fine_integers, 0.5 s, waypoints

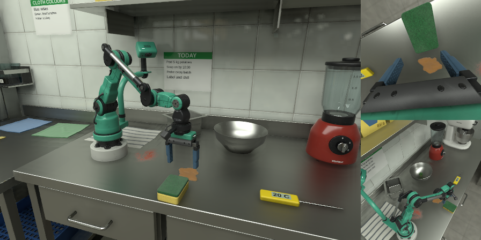R 352 -133 90, 3 -1 -100, -98 19 -3, 76. Camera 525 -696 402, -29 91 -30, 95 30 0
35250,-13301,8951,-19811,24105,-433,7600

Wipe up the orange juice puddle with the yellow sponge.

33680,-17059,8163,-21387,22993,-21,7600
